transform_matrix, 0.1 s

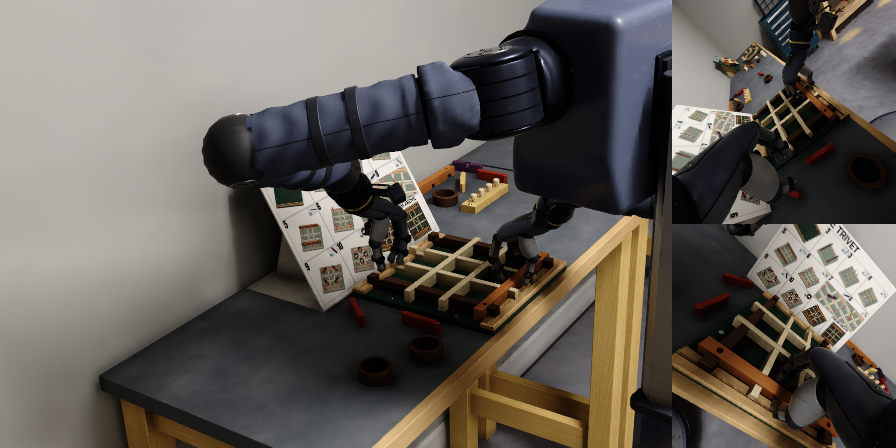R 311 -171 44, 3 -1 -100, 99 15 2, 27, tips 14 24 124, 23 66 125, 7 66 125, -10 43 56, -22 42 51. L 400 70 143, 0 0 -100, -9 100 0, 23, tips 15 -28 124, 24 -66 126, 6 -66 126, -10 -40 66, -21 -39 59. Base. Camera -624 1194 866, 66 -64 -39, -72 -70 -6
right matrix: -0.149 0.989 0.026 0.311 0.989 0.149 -0.009 -0.171 -0.013 0.025 -1.000 0.044; gripper: 0.027; thumb: 0.014 0.024 0.124; index: 0.023 0.066 0.125; middle: 0.007 0.066 0.125; ring: -0.010 0.043 0.056; little: -0.022 0.042 0.051
left matrix: -0.996 -0.089 0.002 0.400 -0.089 0.996 -0.001 0.070 -0.002 -0.001 -1.000 0.143; gripper: 0.023; thumb: 0.015 -0.028 0.124; index: 0.024 -0.066 0.126; middle: 0.006 -0.066 0.126; ring: -0.010 -0.040 0.066; little: -0.021 -0.039 0.059
base: 0.000 0.000 0.000

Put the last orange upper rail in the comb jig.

right matrix: -0.149 0.988 0.028 0.312 0.989 0.149 -0.009 -0.172 -0.013 0.026 -1.000 0.063; gripper: 0.028; thumb: 0.014 0.025 0.124; index: 0.023 0.068 0.125; middle: 0.007 0.068 0.125; ring: -0.010 0.042 0.059; little: -0.022 0.041 0.054
left gripper: 0.024; thumb: 0.015 -0.027 0.124; middle: 0.006 -0.067 0.126; ring: -0.010 -0.041 0.066; little: -0.021 -0.039 0.058
